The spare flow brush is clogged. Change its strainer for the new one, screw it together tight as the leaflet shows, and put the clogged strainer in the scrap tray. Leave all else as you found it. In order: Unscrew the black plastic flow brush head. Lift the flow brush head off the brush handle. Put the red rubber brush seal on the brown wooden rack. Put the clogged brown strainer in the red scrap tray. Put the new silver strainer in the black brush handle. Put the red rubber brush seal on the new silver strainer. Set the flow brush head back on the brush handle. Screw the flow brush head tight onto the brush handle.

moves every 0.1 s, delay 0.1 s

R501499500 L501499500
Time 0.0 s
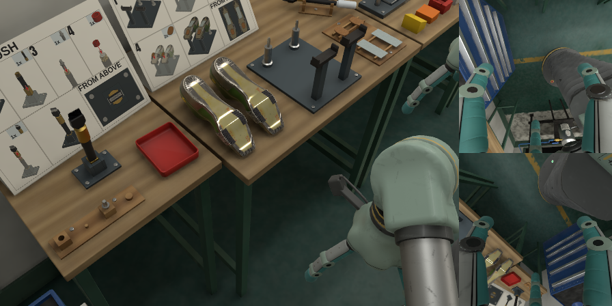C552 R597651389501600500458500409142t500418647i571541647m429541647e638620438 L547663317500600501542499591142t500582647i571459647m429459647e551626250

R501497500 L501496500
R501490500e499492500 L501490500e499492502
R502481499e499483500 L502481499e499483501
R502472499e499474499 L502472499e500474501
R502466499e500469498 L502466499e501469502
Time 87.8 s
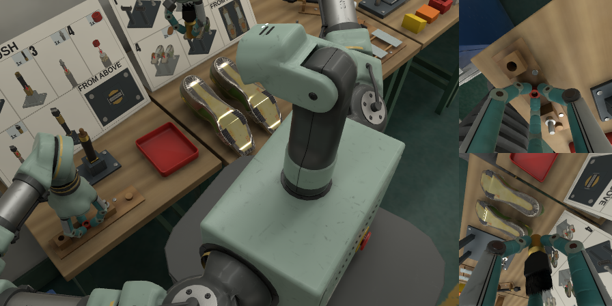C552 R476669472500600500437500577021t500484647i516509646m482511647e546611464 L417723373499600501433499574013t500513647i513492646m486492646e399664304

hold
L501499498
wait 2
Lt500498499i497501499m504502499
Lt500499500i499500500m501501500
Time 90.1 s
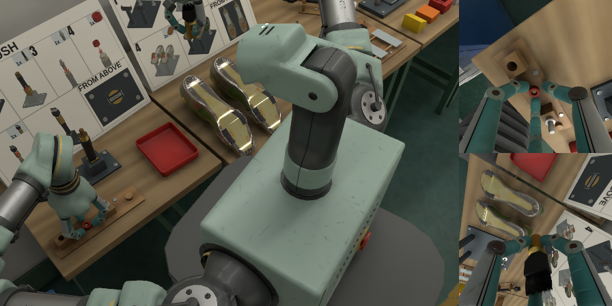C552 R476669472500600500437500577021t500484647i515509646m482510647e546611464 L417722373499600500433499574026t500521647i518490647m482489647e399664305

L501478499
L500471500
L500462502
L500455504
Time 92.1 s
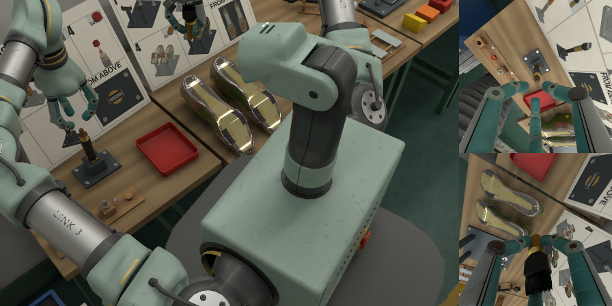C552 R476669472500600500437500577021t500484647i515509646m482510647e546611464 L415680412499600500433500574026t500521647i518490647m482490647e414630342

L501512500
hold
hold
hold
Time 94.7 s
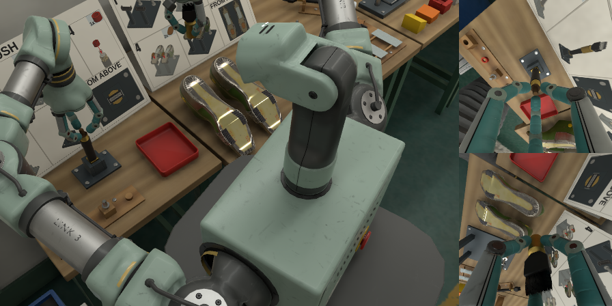C552 R476669472500600500437500577021t500484647i515509646m482510647e546611464 L415690413499600500433499574019t500518646i515491647m485492647e413639342

L501499498t500496500i496502500m504502500
Lt500495500i495503500m505502500
Lt500495500
Lt500495500i495503500m505503500
Lt500495500i495503500m505503500
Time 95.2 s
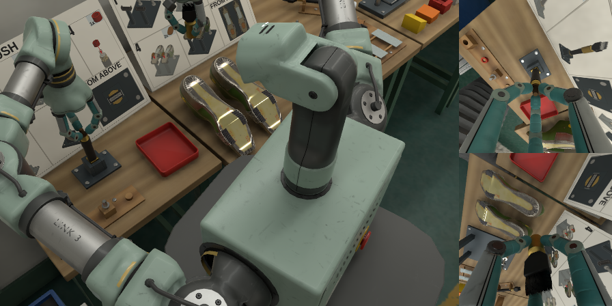C552 R476669472500600500437500577021t500484647i515509646m482510647e546611464 L416691413499600500433499574011t500514647i511493647m488493647e413639342

Lt500495500i495503500m505503500
Lt500498499i496502498m504502498
Lt500496497i493504495m507504495
hold
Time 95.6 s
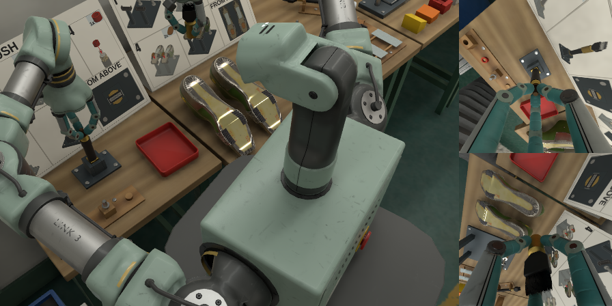C552 R476669472500600500437500577021t500484647i515509646m482510647e546611464 L416690413499600500433499574007t500512648i510494648m490494648e413639342

Lt500495497m506503496
hold
hold
hold
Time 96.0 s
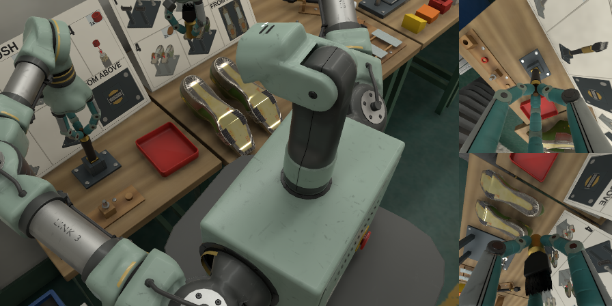C552 R476669472500600500437500577021t500484647i515509646m482510647e546611464 L416691413499600500433499574006t500512646i509495647m491495647e413639342

L500497498
L500495498
L501493499
L501491499
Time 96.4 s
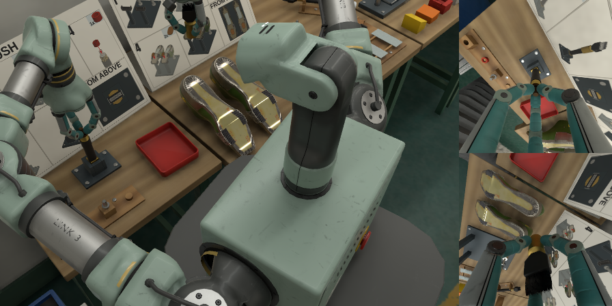C552 R476669472500600500437500577021t500484647i515509646m482510647e546611464 L415690413499600500433499574006t500512646i509495647m491495647e413638342

L501490499
L501489498
L501488498
L500487498
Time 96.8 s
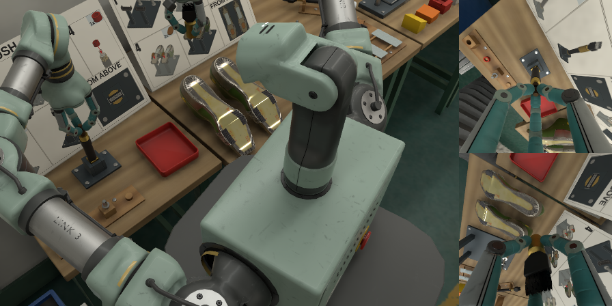C552 R476669472500600500437500577021t500484647i515509646m482510647e546611464 L416687413499600500433499574006t500512646i509495647m491495647e413637342

L500486498
L500486498
L501486498
L501487498
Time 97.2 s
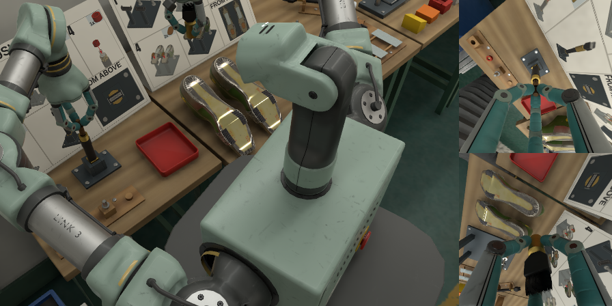C552 R476669472500600500437500577021t500484647i515509646m482510647e546611464 L415683413499600500433499574006t500512646i509495647m491495647e414634342

L500489498i495504497
L500490498
L500492498
hold
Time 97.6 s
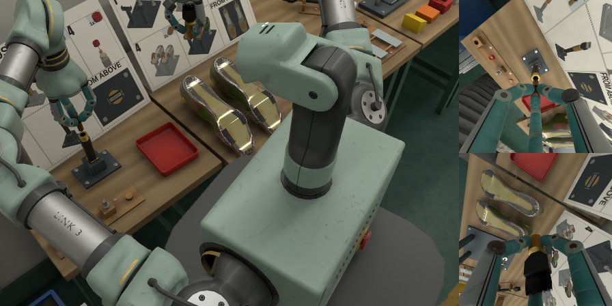C552 R476669472500600500437500577021t500484647i515509646m482510647e546611464 L415680413499600500433499574006t500512646i509495647m491495647e415631342

hold
L501498498
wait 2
L505498500
L511498502
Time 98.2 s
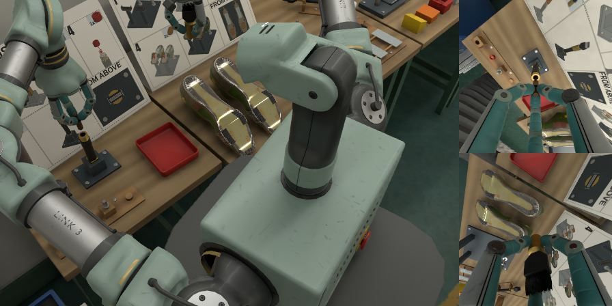C552 R476669472500600500437500577021t500484647i515509646m482510647e546611464 L416679413499600500433499574006t500512646i509495647m491495647e415631342

L519499505
L527501507
L535505509
L541509511
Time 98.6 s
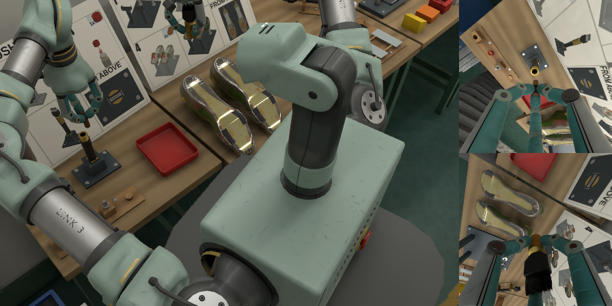C552 R476669472500600500437500577021t500484647i515509646m482510647e546611464 L420679414499600500433499574006t500512646i509495647m491495647e416631344

L546514512
L549520513
L548525512
L547530511e516529523
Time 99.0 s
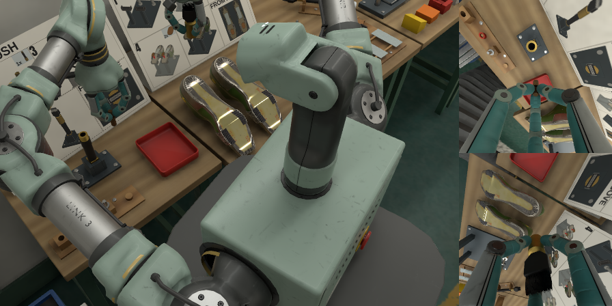C552 R476669472500600500437500577021t500484647i515509646m482510647e546611464 L434683419499600500433499574006t500512646i509495647m491495647e420634350

L543534510m505504497
L539539509
L532542507
L526543504
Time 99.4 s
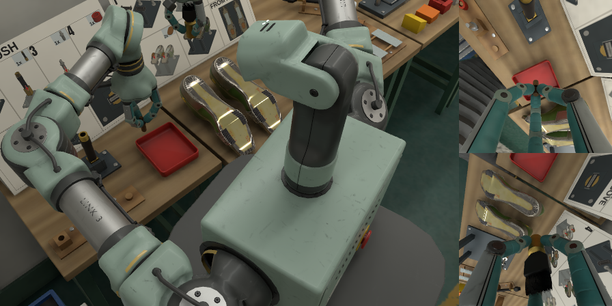C552 R476669472500600500437500577021t500484647i515509646m482510647e546610464 L448694423499600500433499574006t500512646i509495647m491495647e425643357

L519539502
L512535500
L507528500
L504521499
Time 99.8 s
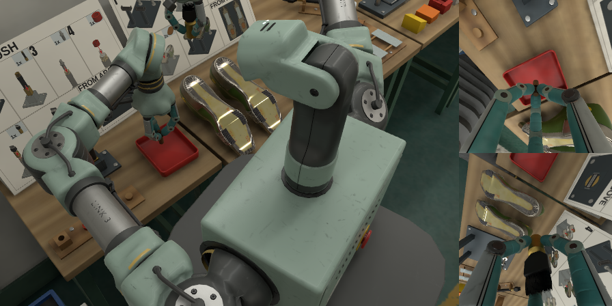C552 R476669472500600500437500577021t500484647i515509646m482510647e546610464 L455708425499600500433499574006t500512646i509495647m490495647e428653360

L502512499
hold
hold
hold
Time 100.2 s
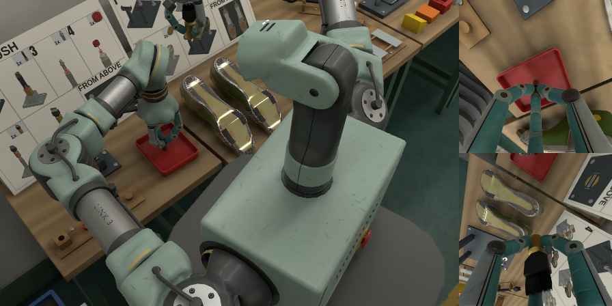C552 R476669472500600500437500577021t500484647i515509646m482510647e546610464 L456714425499600500433499574006t500512646i509495647m490495647e429657360

hold
L500499498
L500501498
L500502498
L500503499
L500503499
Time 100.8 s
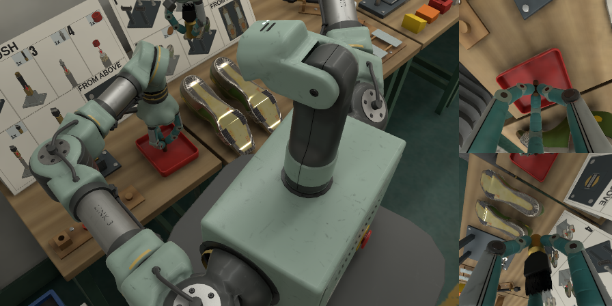C552 R476669472500600500437500577021t500484647i515509646m482510647e546610464 L456715425499600500433499574006t500512646i509495647m490495647e428657360

L500503498
L500502498
L500501498
L500498498
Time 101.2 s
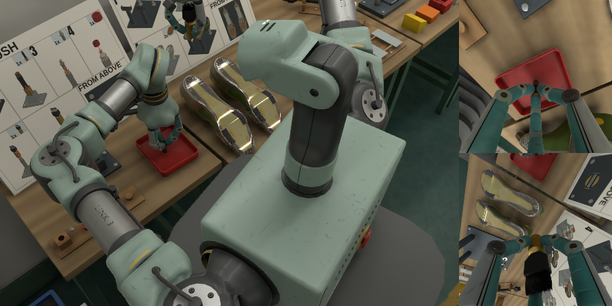C552 R476669472500600500437500577021t500484647i515509646m482510647e546610464 L456716425499600500433499574006t500512646i509495647m491495647e429658360

hold
hold
hold
hold
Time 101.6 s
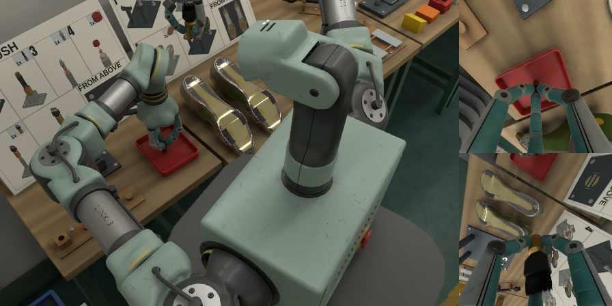C552 R476669472500600500437500577021t500484647i515509646m482510647e546610464 L456716425499600500433499574006t500512646i509495647m491495647e428658360

hold
Lt500497498i497503498m504502498
L501499499t500499500i499501500m501501500
Lt500501500i501499500m499500500
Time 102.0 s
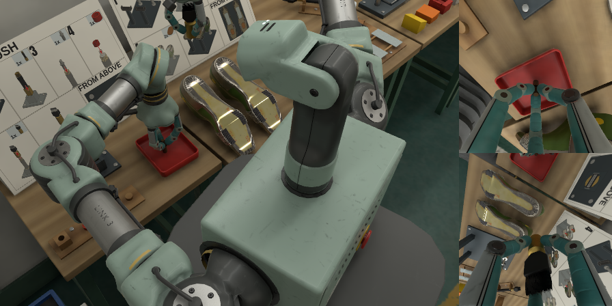C552 R476669472500600500437500577021t500484647i515509646m482510647e546610464 L456716425499600500433499574006t500512646i509495647m491495647e428658360

Lt500502500i502499500m498499500
Lt500503500i503498500m497498500
Lt500505500i505497500m495497500
Lt500512500i511493500m489493500
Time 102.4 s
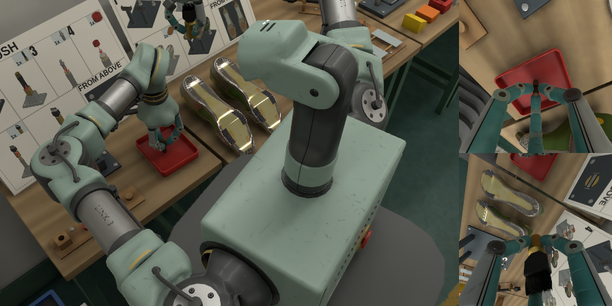C552 R476669472500600500437500577021t500484647i515509646m482510647e546610464 L456716425499600500433499574012t500515647i512493647m488494647e429658360

hold
hold
hold
hold
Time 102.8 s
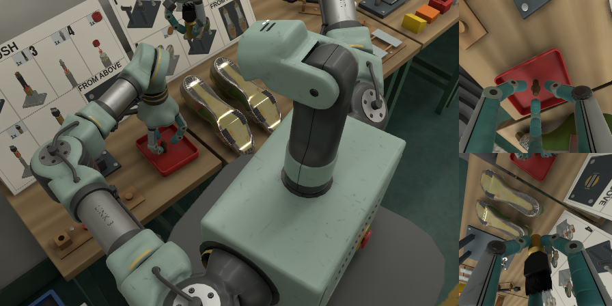C552 R476669472500600500437500577021t500484647i515509646m482510647e546610464 L456716425499600500433499574035t500526647i522487647m478487647e429658360

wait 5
L500493498
L499487497
L498478495
L496472492
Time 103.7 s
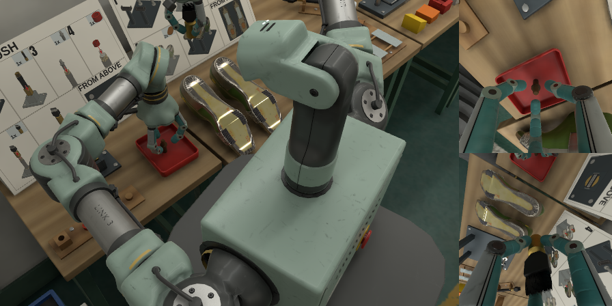C552 R476669472500600500437500577021t500484647i515509646m482510647e546610464 L456714425499600500433499574036t500526647i522487647m478487647e428657360

L493466487
L488462480t500499500
L481463470
L475468463i499501500m501500500e472484470
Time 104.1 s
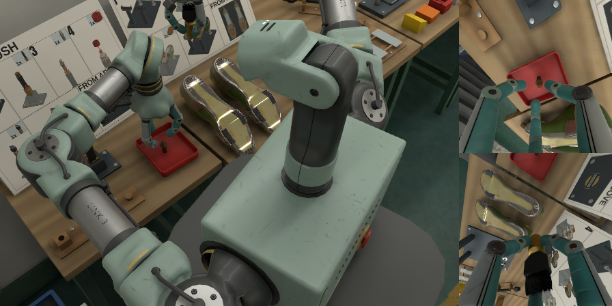C552 R476669472500600500437500577021t500484647i515509646m482510647e546610464 L453703421499600501433499574035t500526647i522487647m478487647e423648355

L471475456t500496499i494504498m506503498
L470481453t500497500i497502500m503502500
L469487451t500497499i496502498m504502498
L470493449t500498501i499501501m501501501
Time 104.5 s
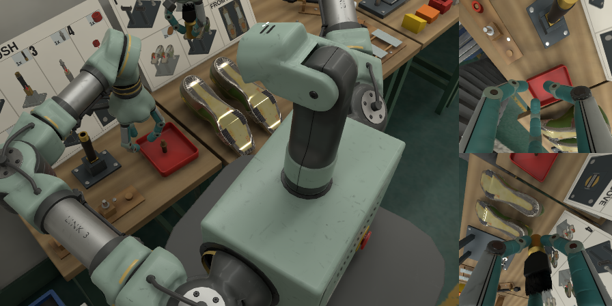C552 R476669472500600500437500577021t500484647i515509646m482510647e546611464 L445696409499600501433499574028t500523646i519489646m481489646e415646346

L470501449t500498499i497502499m502502499
L470507450t500497499i496502499m504502499
L472515455t500499500i498501500m501501500
L475522461t500497499i496502498m504502498e484520460
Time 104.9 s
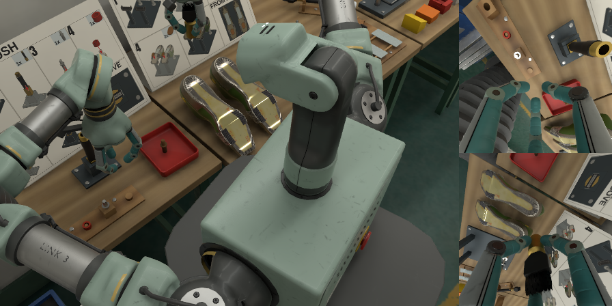C552 R476669472500600500437500577021t500484647i515509646m482510647e546611464 L436696393499600501433498574023t500520646i516491646m483491646e406645330

L481527471t500501500i500500501m500500501
L487529480t500501501i502499501m498499501
L493525489
L497520494m498499501
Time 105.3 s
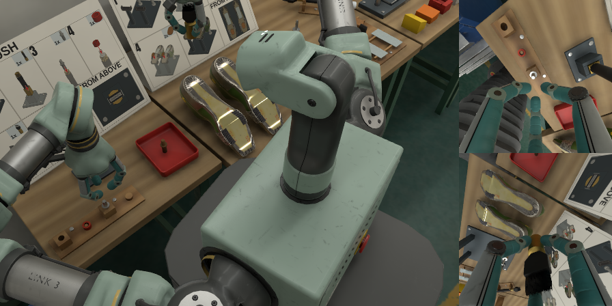C552 R476669472500600500437500577021t500484647i515509646m482510647e546612463 L428704383499600501433499574020t500520646i515491646m485491646e401652318

hold
L500505498
hold
hold
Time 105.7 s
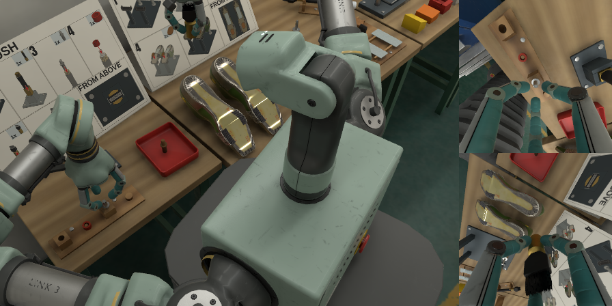C552 R476669472500600500437500577021t500484647i515509646m482510647e546612463 L428709381499600500433499574024t500520647i517490647m483490647e401655317

hold
L500502499t500499500i499501500m501501500
L500504499i499500500m501500500
L500507500t500496498i495503498m505503498
L500509499t500499500i499500500m501500500
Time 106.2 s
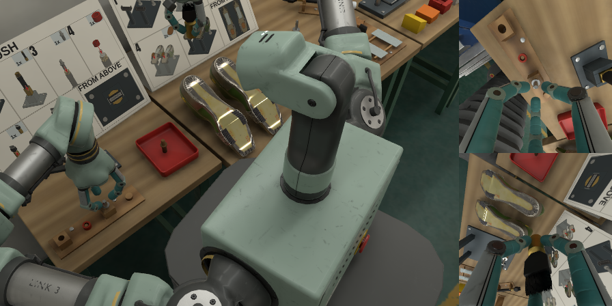C552 R476669472500600500437500577021t500484647i515509646m482510647e546612463 L427710381499600500433499574023t500520647i516491647m483490647e401656317

L500510499t500497499i496502498m504502498
L500510499t500497499i496502498m504502498
L500508499t500500501i502499501m499500501
L500506499
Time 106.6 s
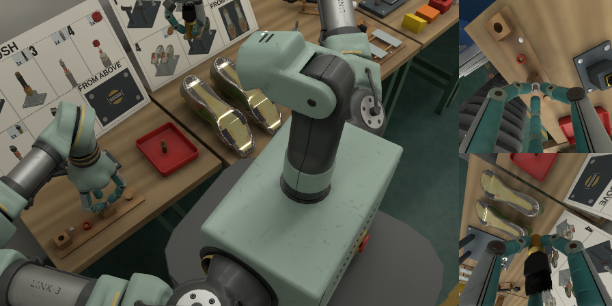C552 R476669472500600500437500577021t500484647i515509646m482510647e546612463 L427714382499600500433499574014t500516645i512493645m487493645e401659317

L500504499t500502501
hold
hold
Lt500496500i496502500m504502500
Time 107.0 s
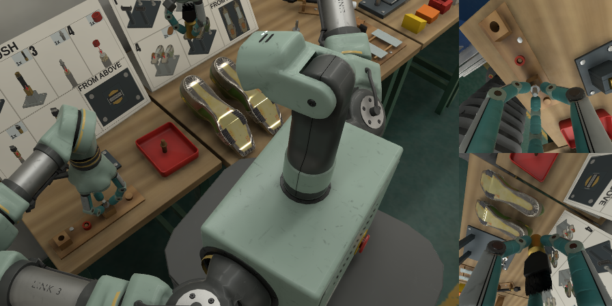C552 R476669472500600500437500577021t500484647i515509646m482510647e546612463 L427715382499600500433499574020t500518647i515491647m485492647e401659317

Lt500495500i496503500m505502500
Lt500495500i496503500m505503500
Lt500495500i495503500m505503500
Lt500495500i495503500m505503500
